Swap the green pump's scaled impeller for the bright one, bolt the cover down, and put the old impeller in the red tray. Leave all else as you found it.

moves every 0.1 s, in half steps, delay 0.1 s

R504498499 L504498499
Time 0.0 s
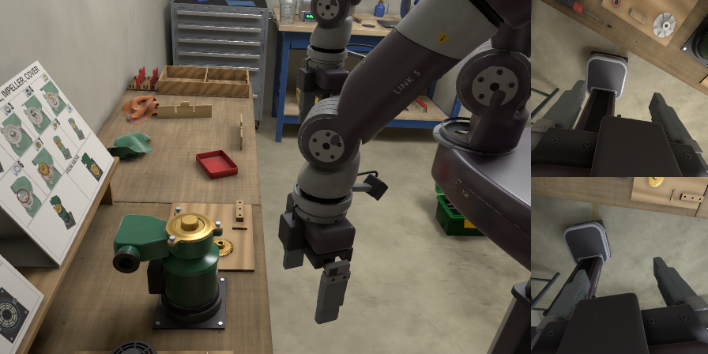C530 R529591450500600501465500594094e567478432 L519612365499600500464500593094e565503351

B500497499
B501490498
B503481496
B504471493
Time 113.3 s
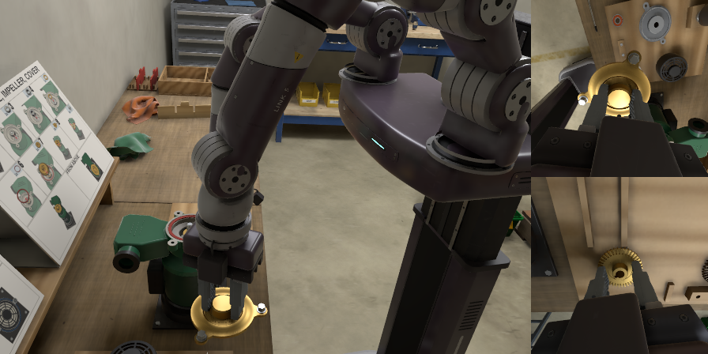C530 R481684475500600500477500597036e495558479 L490625367500600500405500531033e525509382

hold
hold
R501498502500500500464
hold
hold
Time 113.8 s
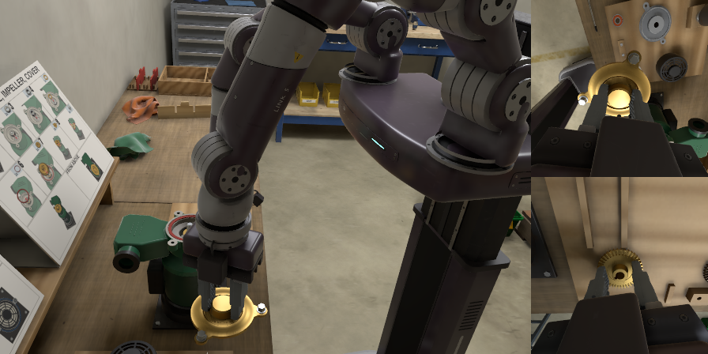C530 R480684475500600500477500597022e495558479 L490625367500600500405500531033e525509382

hold
R503490501
R503476501
R502452499500494500500
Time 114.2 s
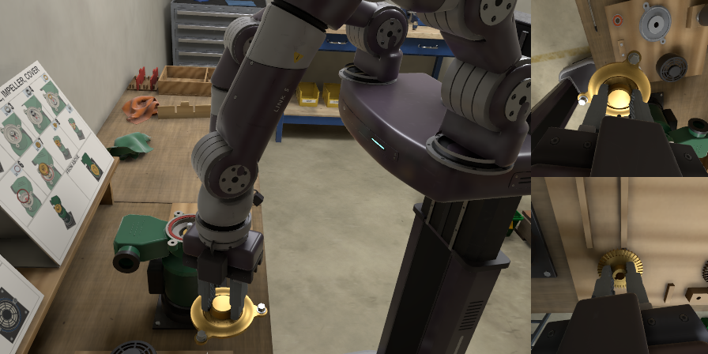C530 R481683475500600500477500597021e495558479 L490625367500600500405500531033e525509382

R501428497500482500500
R500410494500474500500
R499402490500470500500
R498398488500466500500
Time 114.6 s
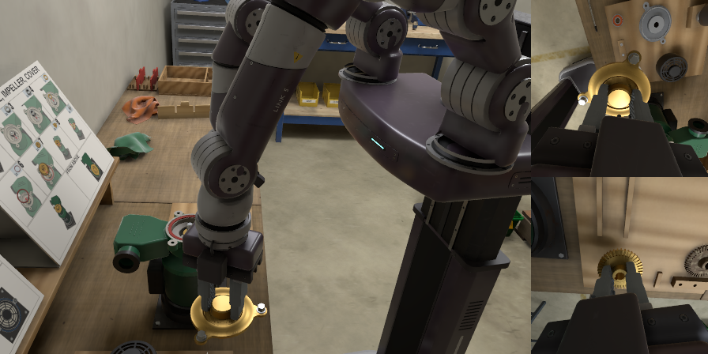C530 R480666474499600499464500593021e497538478 L490625367500600500405500531033e525509382

R498396486501464497500
R497398484501466497500
R496398480500466500500
R494400468500464500500
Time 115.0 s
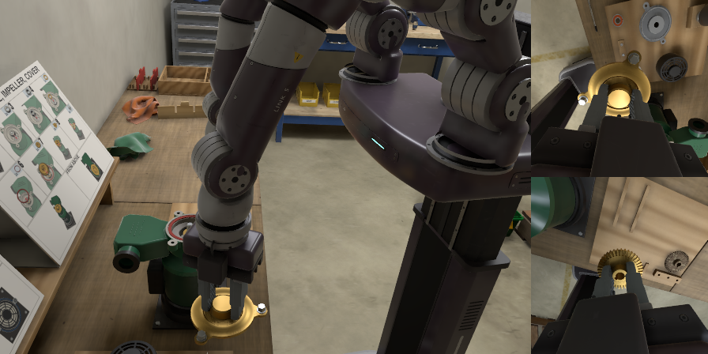C530 R479644470499600500441500581021e504518478 L490625367500600500405500531033e525509382

R491412453501466497500
R485430434499466498500
R479458416500466500500
R475482405500466500500
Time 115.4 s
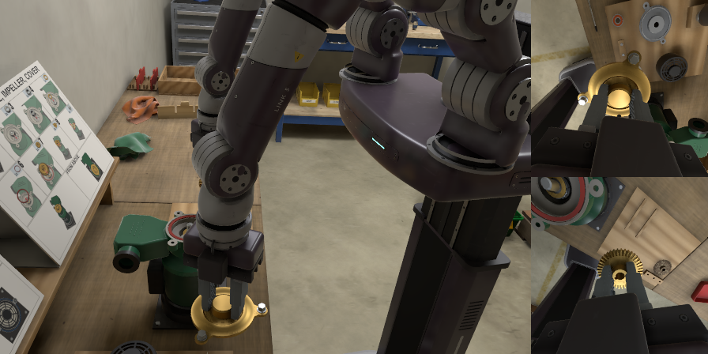C530 R476627458500600500422500563021e509510472 L490625367500600500405500531033e525509382

R476496401497466499500
R477502404498466501500
R480506418498470501500
R486512439496480501500
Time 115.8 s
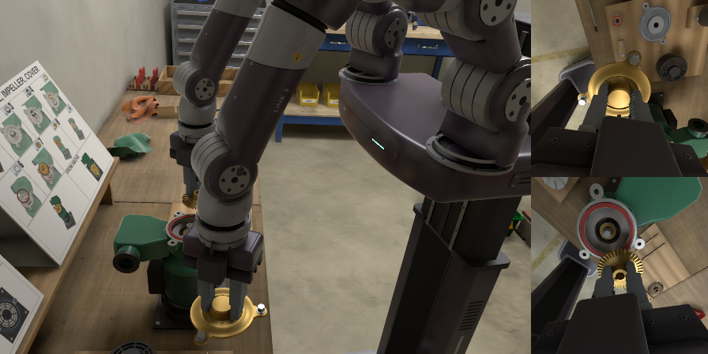C530 R470626438500600501409500541021e508517461 L490625367500600500405500531033e525509383

R493518466
R498516486498498501500
hold
hold
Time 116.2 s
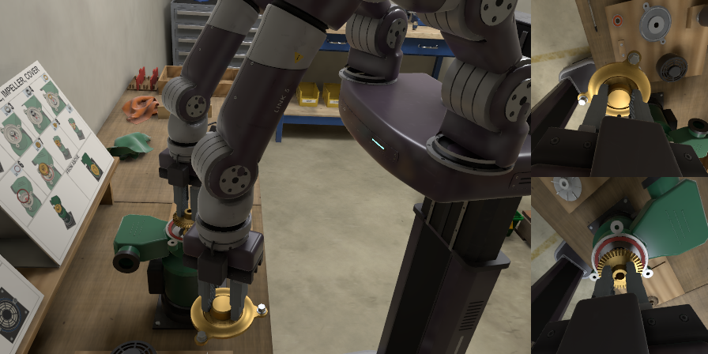C530 R468630431500600500407500536021e507522459 L490625367500600500405500531033e525509382

hold
R503506503
R501512504
R501514504
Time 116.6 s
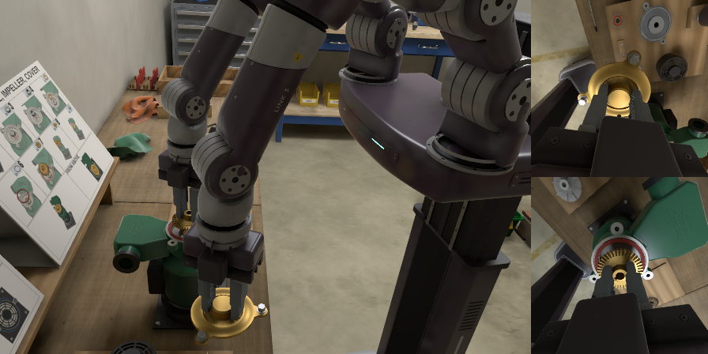C530 R469631431500600500407500536021e507523458 L490625367500600500405500531033e525509382

R501514502
R503516503
R501516504
R501516504
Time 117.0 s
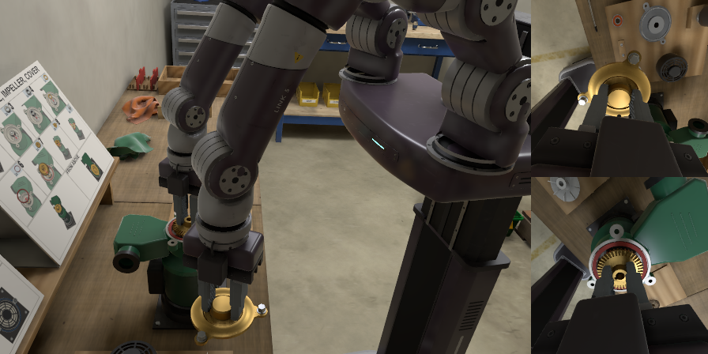C530 R468635430500600500407500536021e506526458 L490625367500600500405500531033e525509382

R501514504
hold
hold
hold
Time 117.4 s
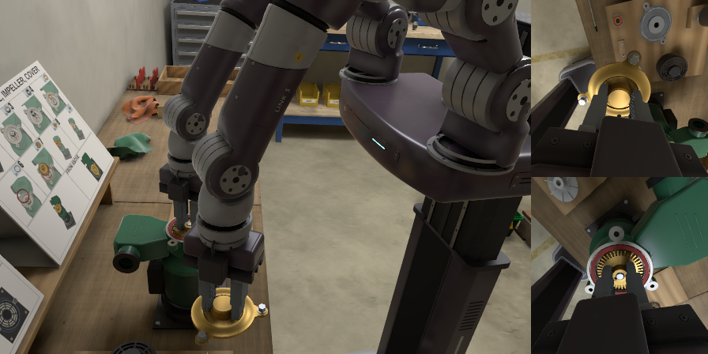C530 R468637430500600500407500536021e506527457 L490625367500600500405500531033e525509382

hold
R501500504500500500515
hold
hold
R503496503
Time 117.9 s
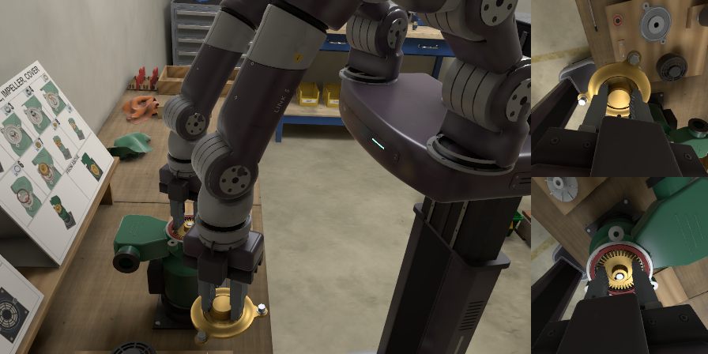C530 R468638431500600500407500536036e506528457 L490625367500600500405500531033e525509382

R505494503
R503482501
R501468504500500500524 L502496506
R503458516 L495496518
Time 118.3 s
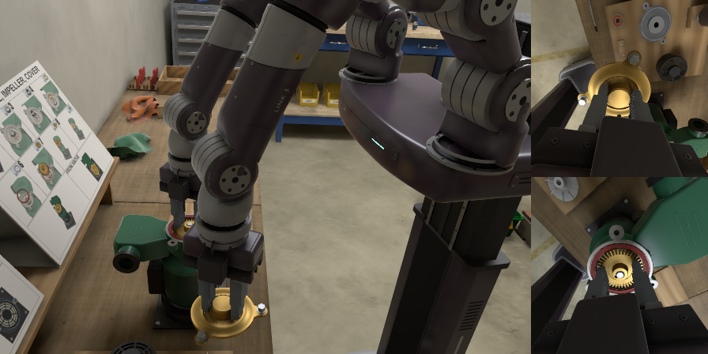C530 R468636431500600500407500536036e506526458 L490625367500600500405500531033e525509382

R505454534 L489496537
R509466565 L481496563
R513486592 L475494584
R512496608 L469494599
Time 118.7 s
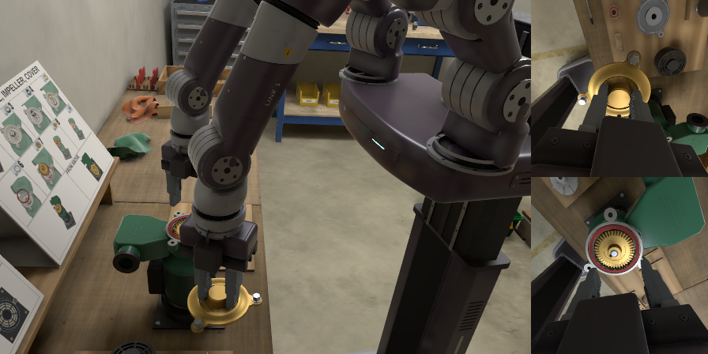C530 R470627440500600500407500536060e508515466 L487625377500600500405500531033e523509391

R513500609 L467496604
R513500609 L467496604
R515500609 L467496604
R517502608503500501500 L467496604
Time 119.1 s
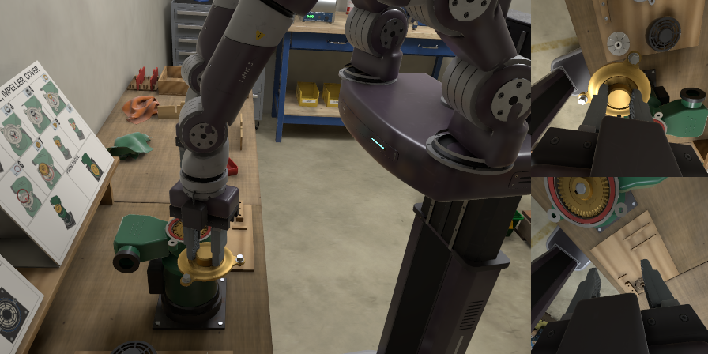C530 R472628464500600499406501535060e507510480 L479624400500600500405500531033e519511405

R515502609 L468498603
R513508609 L468498601
R513520605 L471502592
R513538597 L478514568
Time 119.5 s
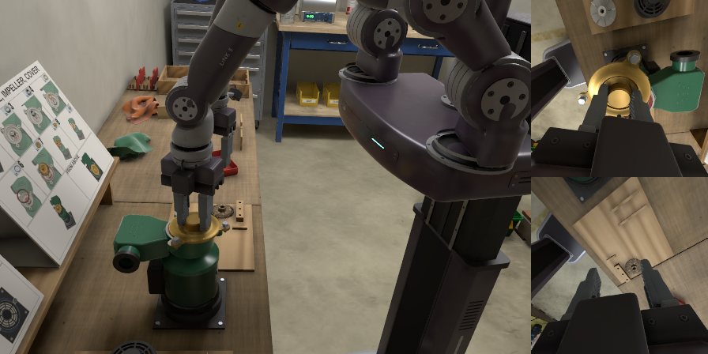C530 R475629488500600499406500535060e505509494 L472625422500600500405501531033e516515418

R512556587 L486522540
R509574573 L495524516
R511584560 L501522504
R510586551 L504514499
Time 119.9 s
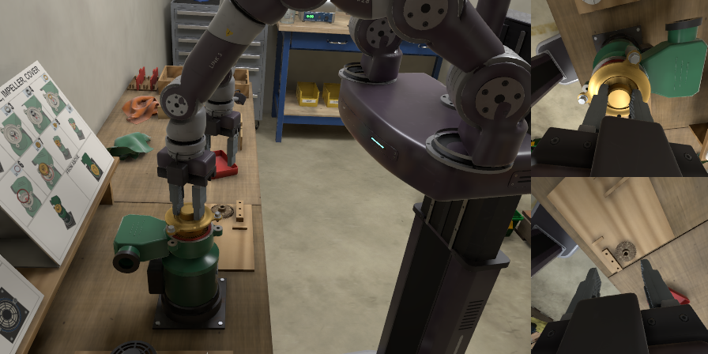C530 R477641505500600499406501535060e501518503 L469629430500600500405500531033e514520421

R508580544 L503506497
R507562534 L503502497
R505540522 L504500499
R503520510 L504500499
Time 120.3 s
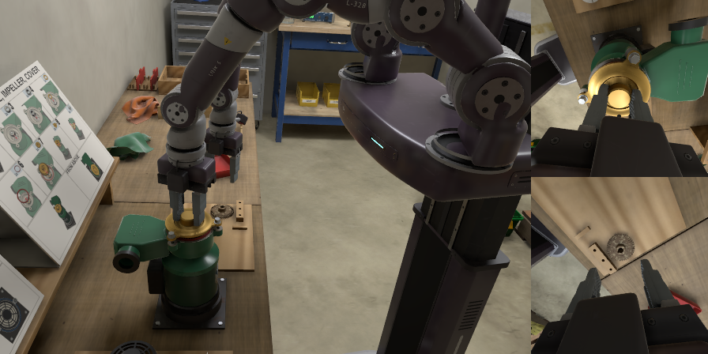C530 R479659515500600499406501535060e496535512 L469632430500600500405500531033e513522421

L501502497
hold
hold
hold
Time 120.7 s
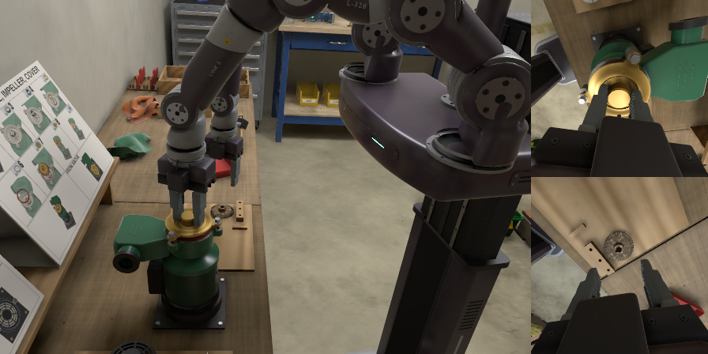C530 R479661516500600500406500535060e496536512 L469632430500600500405500531033e513522421

hold
hold
R501498496
hold
hold
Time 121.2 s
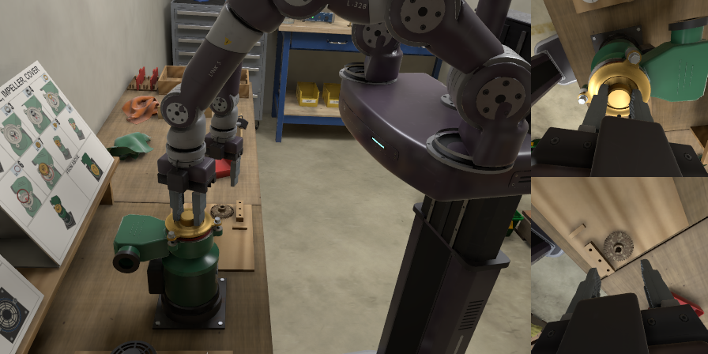C530 R479661515500600500406500535060e495536512 L469632430500600500405500531033e513522421

hold
L503498497
L505492496
L503494497
R504496499 L502498499
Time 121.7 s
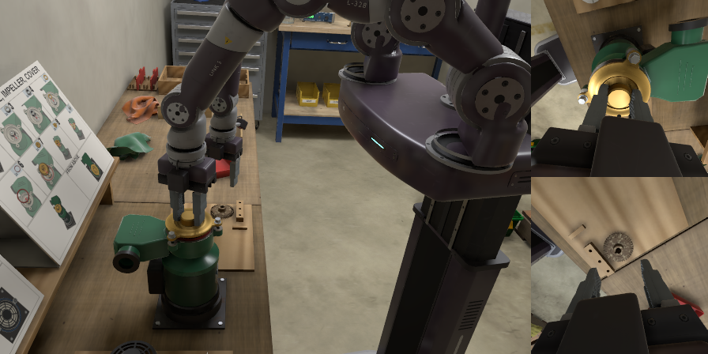C530 R478661515500600500406500535060e495536512 L469632430500600500405500531033e513522421

L504500499
R504498499
L504500499
L504502499
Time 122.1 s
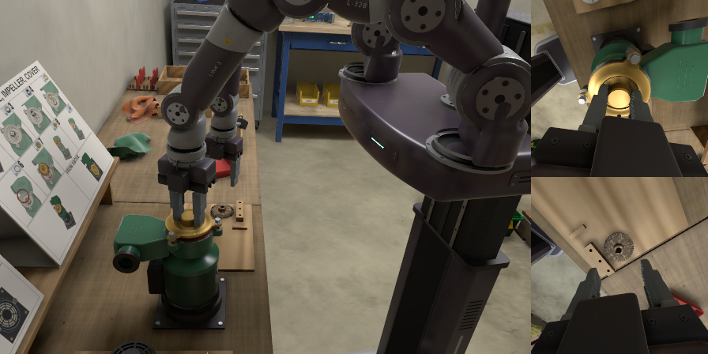C530 R479661515500600500406500535060e496536512 L469632430500600500405500531033e513522421

hold
hold
L502496499
hold
hold
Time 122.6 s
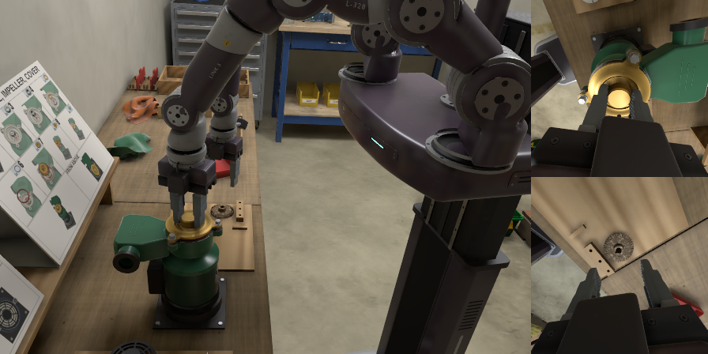C530 R479661515500600500406500535060e496536512 L469633430500600500405500531033e513522421

hold
L503496497
L503496495
hold
hold
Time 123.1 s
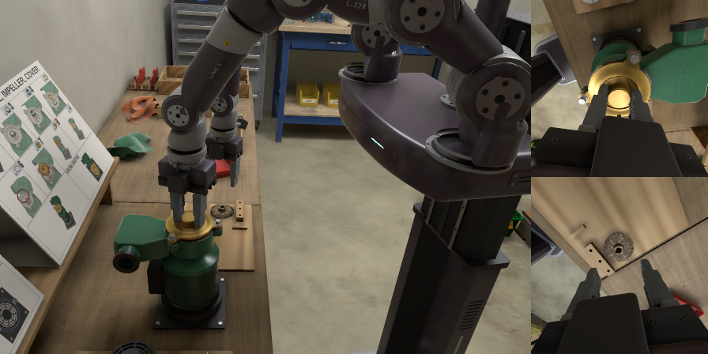C530 R479661515500600500406500535060e496536512 L469633430500600500405500531033e513522421

hold
hold
L504500499
L504504499
L504506499
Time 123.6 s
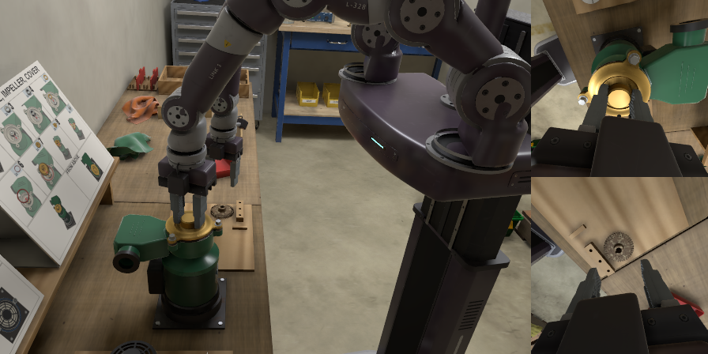C530 R479661515500600500406500535060e496536512 L469634430500600500405500531033e513523421

L502506499
L502504499
hold
hold
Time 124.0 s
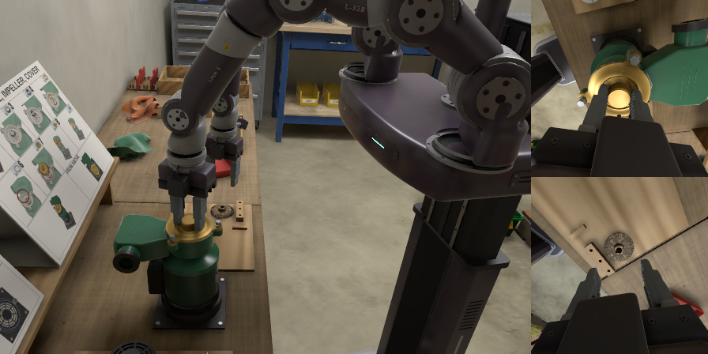C530 R479661515500600500406500535060e495536512 L469635430500600500405500531033e513524421

L503500497
L503500497500500500514
L503498497500500500513
hold
L504498499
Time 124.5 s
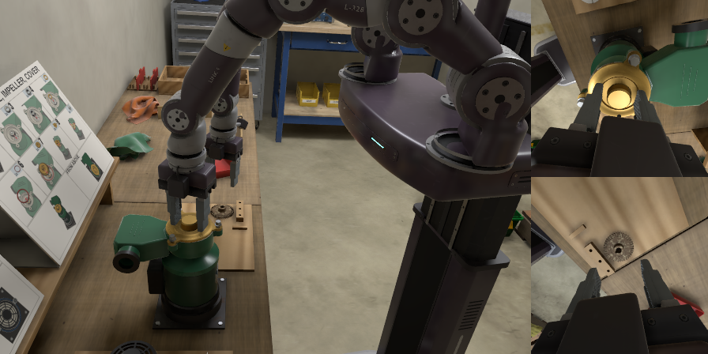C530 R479661515500600500406500535060e495536512 L469635430500600500405500531046e513524421

L504496499500498500500
L502486499500484500500
L501476502500470500500
L494472513500454500500
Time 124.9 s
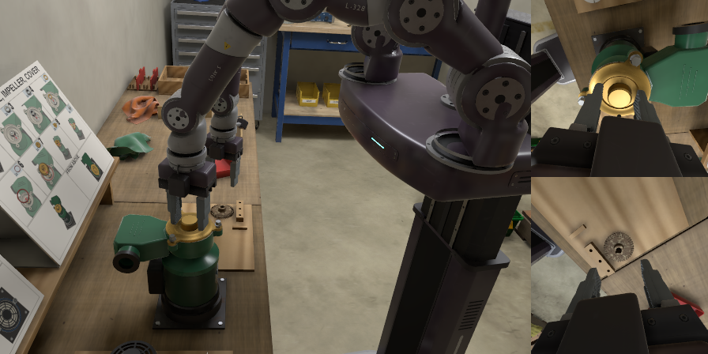C530 R479661515500600500406500535060e496536512 L469633430500600500403500526046e513523421

L485472526500440500500
L475484540498426501500
L470500550498420501500
L475512540500432500500
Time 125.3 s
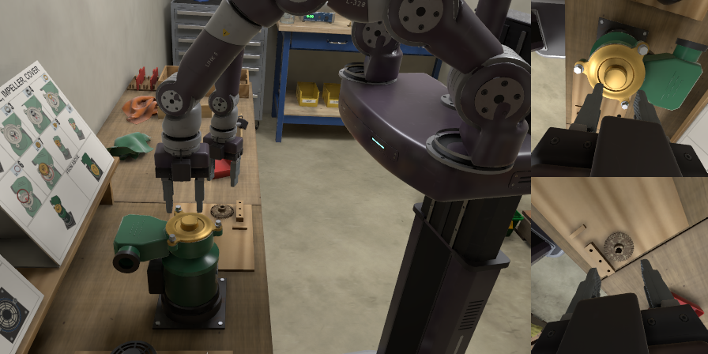C530 R479661515500600500406500535060e495536512 L465629437500600500404500474046e513524426

L488518521501452502470
L498520507501464502500
L502518499501474502500
L502510499500486500500
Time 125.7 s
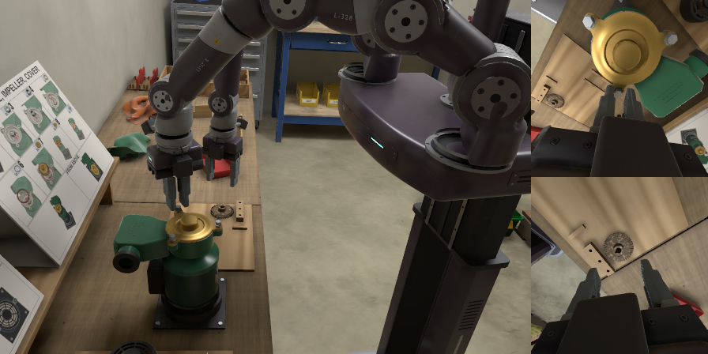C530 R479661515500600500406500535060e496536512 L462632441500600500418500443016e511528428

L502502499
L502498499501500502500
hold
hold
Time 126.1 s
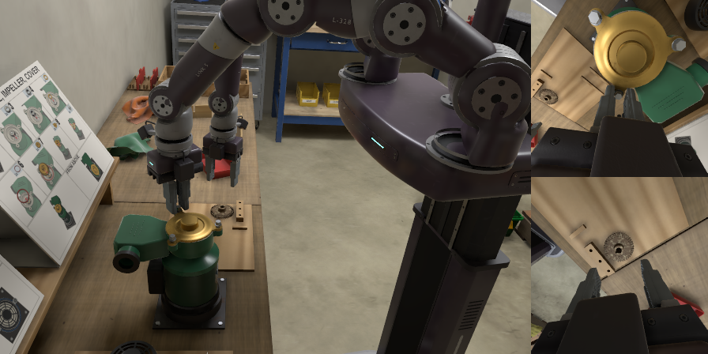C530 R479661515500600500406500535060e496536512 L462634441500600500422500438016e511529428

L503498497500500500484
hold
L501498497
hold
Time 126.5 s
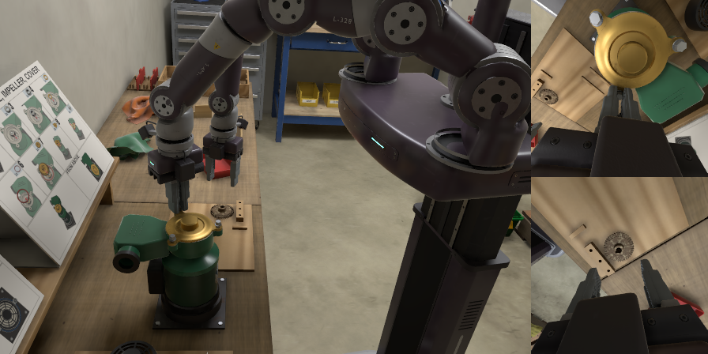C530 R479661515500600500406500535060e496536512 L462634441500600500422500438009e511529428

L501498497500508500500
L501498497500548500500
L501498497503592501500
L501498497503610501500
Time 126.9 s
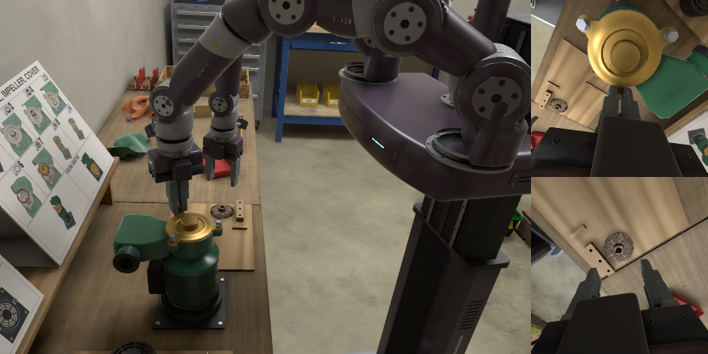C530 R479661515500600500406500535060e495536512 L462634441500600500405500470009e511529428

L501498497500612500500
L501498497500614500500
L501498497500614500500
L501498497500612500500
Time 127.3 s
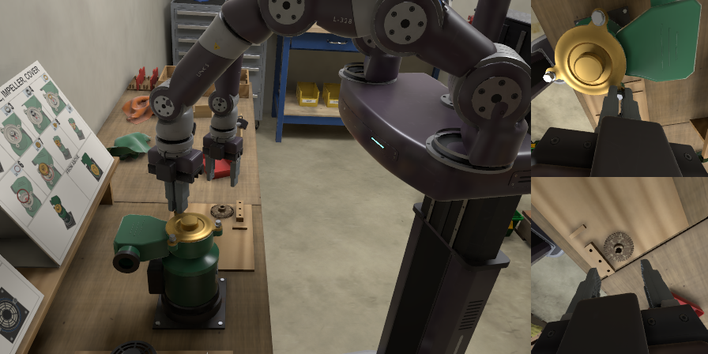C530 R479661515500600500406500535060e495536512 L462634441500600500416500554009e511530428

L501498497502614499500
L501498497502614499500
L501498497501612502500
L501498497501614502500
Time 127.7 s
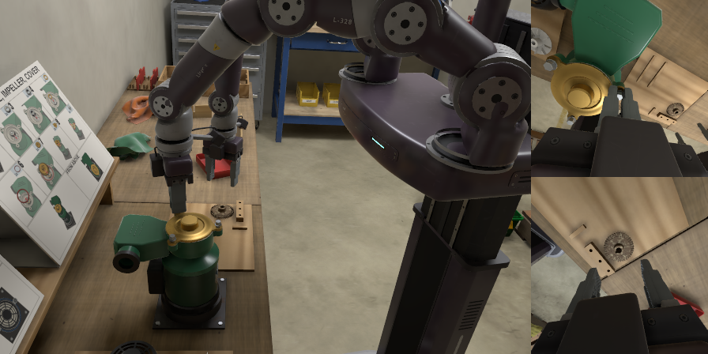C530 R479661515500600500406500535060e496536512 L462634441500600500487500599009e511530428

L501498497500614500500
L501498497500614500500
L503498497501612502500
L503498497501614502500
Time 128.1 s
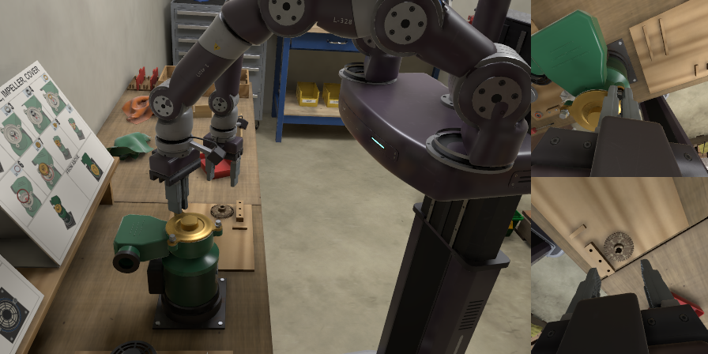C530 R479661515500600500406500535060e496536512 L462634442500600500567500574009e511530428

L503498497500614500500
L503498497500614500500
L503498497500614500500
L503498497500612500500
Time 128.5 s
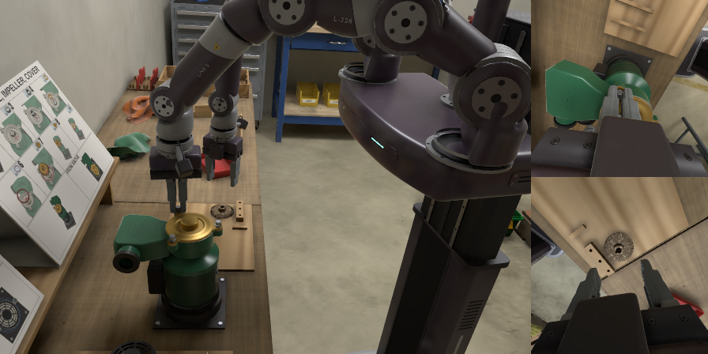C530 R479661515500600500406500535060e496536512 L462634442500600500600500495009e511530428

L501498497502614499500
L501498497502614499500
L501498497501614502500
L501498497501614502500
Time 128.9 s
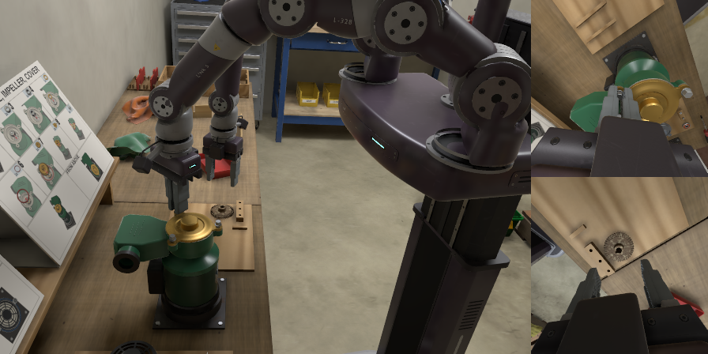C530 R479661515500600500406500535060e496536512 L462634442500600500561500421009e511530428

L501498497501606502500
L501498497501564502500
L501498497500520500500
hold
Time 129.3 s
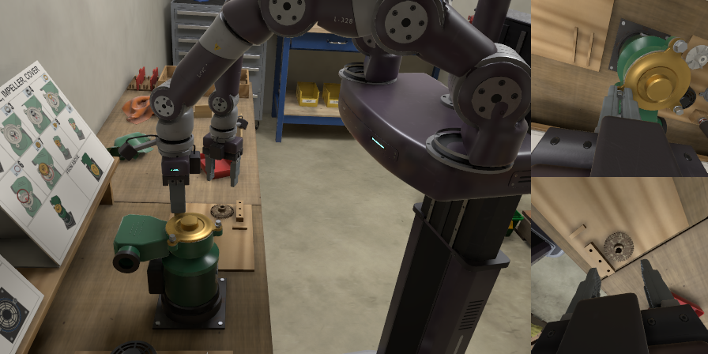C530 R479661515500600500406500535060e496536512 L462634442500600500514500401009e511530428

hold
L501498497500500500515
L501498497500500500508
L504500499500492500500
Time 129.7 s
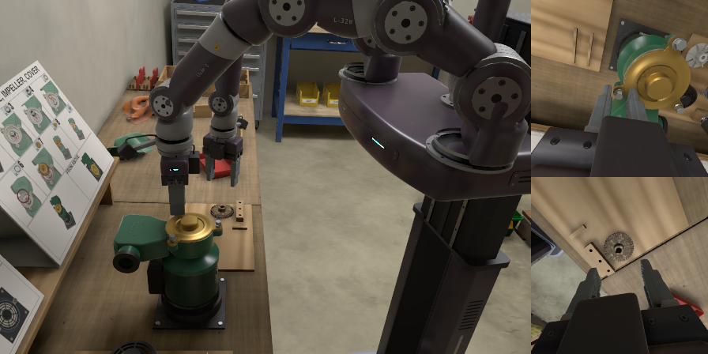C530 R479661515500600500406500535060e496536512 L462634441500600500514500401024e511530428

L504498499501450502500
L504498499500408500500
L504498499500390500500
L504498499500386500500
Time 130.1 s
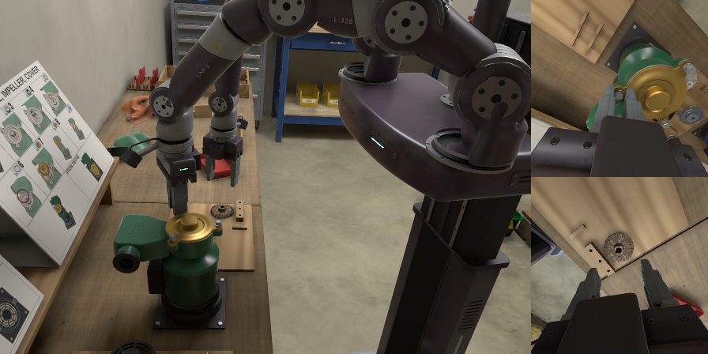C530 R479661515500600500406500535060e496536512 L462634441500600500566500425017e511530428

L502498499500386500500
L501498497498388501500
L504498499498386501500
L504498499500386500500
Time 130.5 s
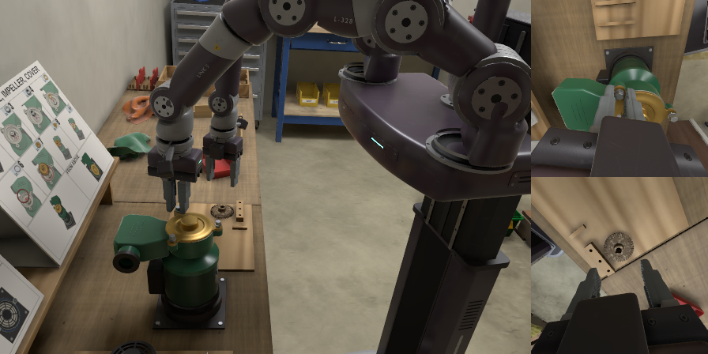C530 R479661515500600500406500535060e495536512 L462634441500600500600501503017e511530428

L504498499500386500500
L504498499499386498500
L502498499500386500500
L501498497500388500500
